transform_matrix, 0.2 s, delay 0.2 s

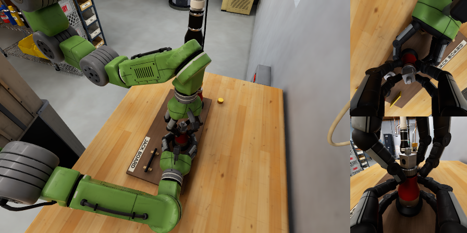R 484 34 64, 9 98 -18, 100 -9 0, 27, tips 19 -21 146, 18 22 146, -18 29 146, -18 -29 146. L 485 37 111, 0 1 -100, -94 -35 0, 25, tips 18 20 147, 18 -21 147, -18 -21 147, -18 21 147. Base. Camera 488 -290 589, -5 61 -79, 99 11 2
right matrix: 0.013 0.996 0.086 0.484 0.181 -0.087 0.980 0.034 0.983 0.003 -0.182 0.064; gripper: 0.027; thumb: 0.019 -0.021 0.146; index: 0.018 0.022 0.146; middle: -0.018 0.029 0.146; ring: -0.018 -0.029 0.146
left matrix: 0.354 -0.935 -0.003 0.485 -0.935 -0.354 0.005 0.037 -0.006 0.001 -1.000 0.111; gripper: 0.025; thumb: 0.018 0.020 0.147; index: 0.018 -0.021 0.147; middle: -0.018 -0.021 0.147; ring: -0.018 0.021 0.147
base: 0.000 0.000 0.000

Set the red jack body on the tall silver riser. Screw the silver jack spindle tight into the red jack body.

right matrix: 0.010 0.996 0.084 0.484 0.177 -0.085 0.981 0.034 0.984 0.005 -0.177 0.064; gripper: 0.012; thumb: 0.018 -0.012 0.142; index: 0.019 0.010 0.143; middle: -0.017 0.018 0.144; ring: -0.017 -0.016 0.143
left matrix: 0.351 -0.936 -0.003 0.485 -0.936 -0.351 0.005 0.037 -0.006 0.001 -1.000 0.111; gripper: 0.010; thumb: 0.018 0.012 0.147; index: 0.018 -0.013 0.147; middle: -0.018 -0.012 0.147; ring: -0.018 0.012 0.147
